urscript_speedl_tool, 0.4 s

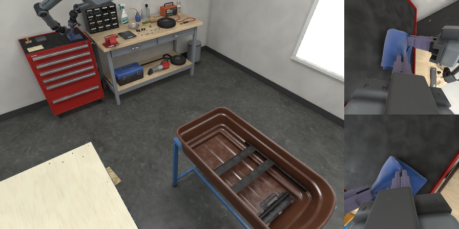R -1156 1013 2536, -39 91 10, 24 -1 97, 5. L -1155 1002 2441, 8 58 81, 69 -62 38, 4. Base. Camera 2049, 0 68 74, 100 0 0

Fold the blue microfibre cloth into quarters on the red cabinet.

speedl(in_tool([-0.068, 0.091, -0.016, 0.11, 0.02, -0.19]), a=5) # right
rq_move(247) # right
speedl(in_tool([-0.068, 0.103, 0.087, 0.08, 0.03, 0.04]), a=5) # left
rq_move(255) # left
set_base([0.000, 0.000, 0.000])
